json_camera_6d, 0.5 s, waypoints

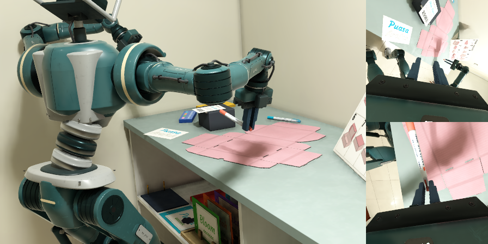R 197 12 1541, -10 90 42, 83 -16 54, 11. L -147 -228 1939, 64 74 -21, 53 -63 -58, 32. Base. Camera 1338, -8 -96 -25
{"right": {"position": [0.197, 0.012, 1.541], "rotation": [-0.551, -0.400, 0.732, 0.828, -0.157, 0.538], "gripper": 0.011}, "left": {"position": [-0.147, -0.228, 1.939], "rotation": [0.558, -0.257, 0.789, 0.526, -0.626, -0.576], "gripper": 0.032}, "base": [0.000, 0.000, 0.000]}

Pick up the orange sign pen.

{"right": {"position": [0.107, -0.035, 1.697], "rotation": [-0.629, -0.565, 0.534, 0.726, -0.180, 0.664], "gripper": 0.000}, "left": {"position": [-0.147, -0.228, 1.939], "rotation": [0.558, -0.257, 0.789, 0.526, -0.626, -0.576], "gripper": 0.032}, "base": [0.000, 0.000, 0.000]}
